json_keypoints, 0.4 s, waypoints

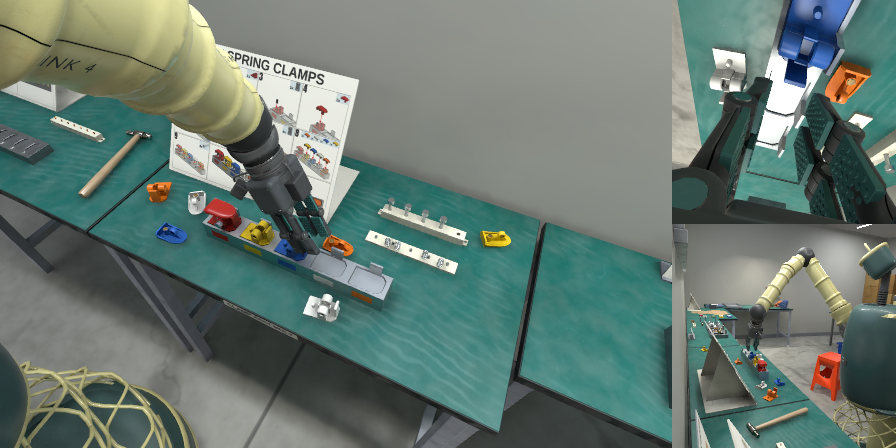R 654 -266 108, 12 -42 -90, 96 28 0, 31. Base. Camera 377 -571 637, 48 42 -77, 67 -74 1
{"arm": {"points": [639.9, -216.6, 216.3, 629.8, -273.6, 108.1, 678.7, -259.3, 108.0]}, "base": [0.0, 0.0, 0.000]}

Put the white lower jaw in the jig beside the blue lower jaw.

{"arm": {"points": [629.0, -292.4, 238.1, 614.7, -328.8, 121.7, 662.8, -311.5, 121.7]}}
